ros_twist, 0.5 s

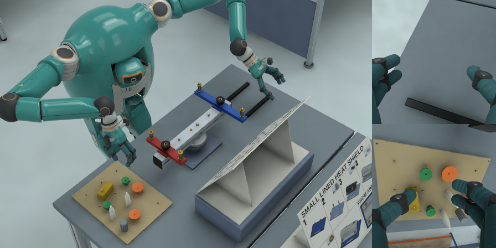R 424 -279 133, 24 0 -97, 93 30 23, 48, tips 0 -33 145, 12 32 146, -12 32 146. L 541 429 100, 70 26 -67, 35 -94 -1, 90, tips 0 54 146, 12 -53 147, -12 -53 146. Base. Camera 1474 -882 1560, -52 45 -73, 68 74 -3

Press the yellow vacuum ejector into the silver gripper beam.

right_twist: {linear: {x: -0.014, y: -0.156, z: -0.111}, angular: {x: 0.00, y: 0.42, z: 0.02}}
right_gripper: {position: 0.048}
right_thumb: {thumb_x: 0.000, thumb_y: 0.000, thumb_z: 0.000}
right_index: {index_x: 0.000, index_y: 0.000, index_z: 0.000}
right_middle: {middle_x: 0.000, middle_y: 0.000, middle_z: 0.000}
left_twist: {linear: {x: 0.000, y: 0.000, z: 0.000}, angular: {x: 0.00, y: 0.00, z: 0.00}}
left_gripper: {position: 0.090}
left_thumb: {thumb_x: 0.000, thumb_y: 0.000, thumb_z: 0.000}
left_index: {index_x: 0.000, index_y: 0.000, index_z: 0.000}
left_middle: {middle_x: 0.000, middle_y: 0.000, middle_z: 0.000}
cmd_vel: {linear: {x: 0.000, y: 0.000}, angular: {z: 0.000}}
